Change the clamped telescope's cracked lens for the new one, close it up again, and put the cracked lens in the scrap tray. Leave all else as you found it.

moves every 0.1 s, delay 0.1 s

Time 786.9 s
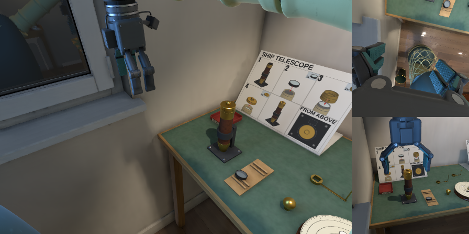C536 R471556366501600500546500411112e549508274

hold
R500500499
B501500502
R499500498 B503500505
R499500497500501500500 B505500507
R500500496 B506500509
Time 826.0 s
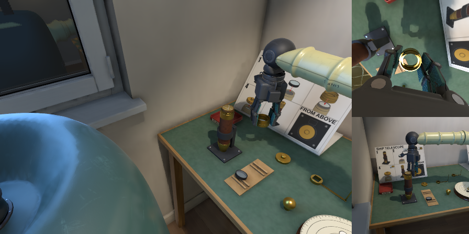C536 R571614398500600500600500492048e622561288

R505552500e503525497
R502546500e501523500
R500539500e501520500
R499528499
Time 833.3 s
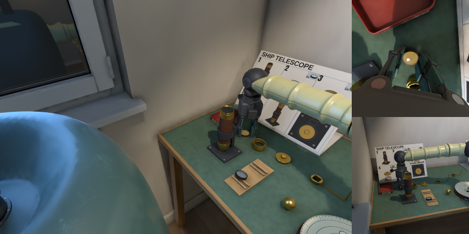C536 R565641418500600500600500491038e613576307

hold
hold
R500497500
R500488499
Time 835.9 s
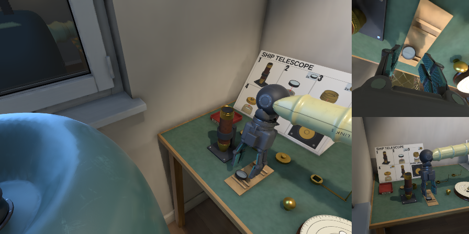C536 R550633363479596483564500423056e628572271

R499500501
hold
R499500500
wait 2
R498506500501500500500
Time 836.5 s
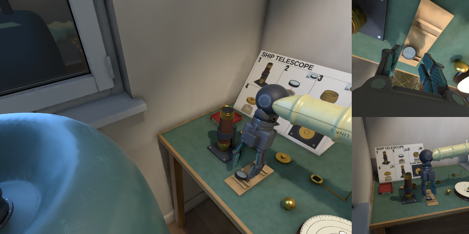C536 R550633363479596483564500423056e628572272

R497512500
R496515500501500500500
R497513500502500499500
R497508499
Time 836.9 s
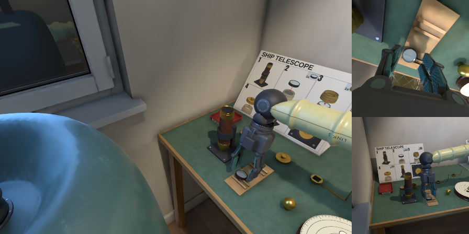C536 R549638363479596484564501423056e628574272

R498504499
hold
hold
R500500500500500500460
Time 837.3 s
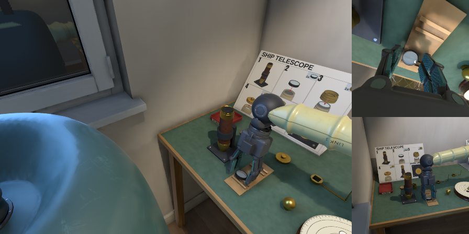C536 R548639363479597485564502423056e628574272

R500500500500500500460
R500500500500500500460
R500500500500500500460
R500499500500500500490
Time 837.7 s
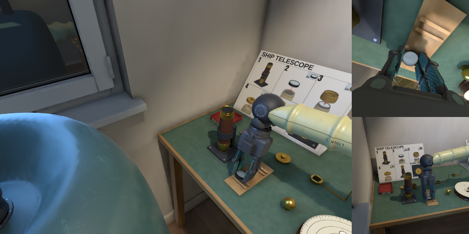C536 R548640363479597485564502423037e628574272

R501495501500500500490
R502490502500500500490
R502486503
R502485503
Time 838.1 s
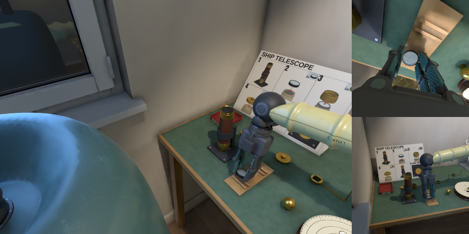C536 R549637363479597485564502423037e628573272

R501490502
hold
R500500500
hold
R500498500500500499500
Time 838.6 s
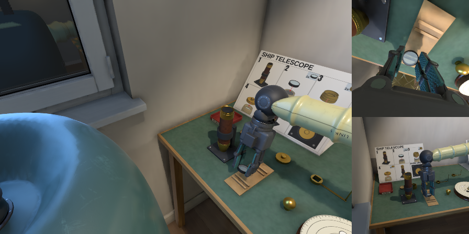C536 R550633364479597485564502423037e628571272

R500491500503500495500
R500484501507500491500e501486497
R500478501510500488500e499481499
R500476501510499487500e500478498
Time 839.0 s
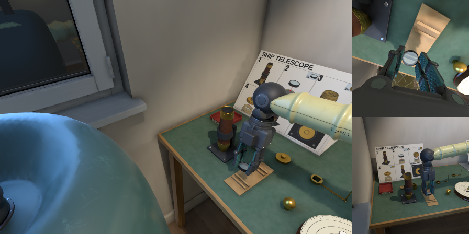C536 R550629364488599492564501423037e628566271

R500471502507495491500e499477499
R499466502503490496500e497481502
R499459503501486499500
R499455504500483499500
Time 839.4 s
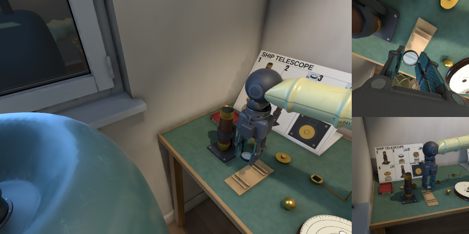C536 R550615365500600500571500430037e627557271

R498453504500482500500
R497454506500483500500e495481505
R495458513500483500500e492484514
R491463522500482500500e489485523
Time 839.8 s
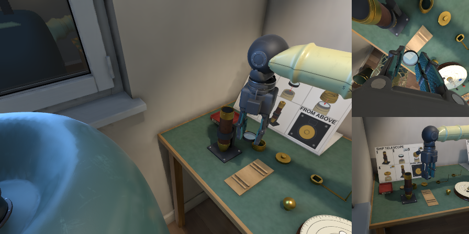C536 R549595367500600500587500451037e625548274

R485475533500482500500e485489534
R481487539500483500500e482495541
R480497542500483500500
R481501541501483500500
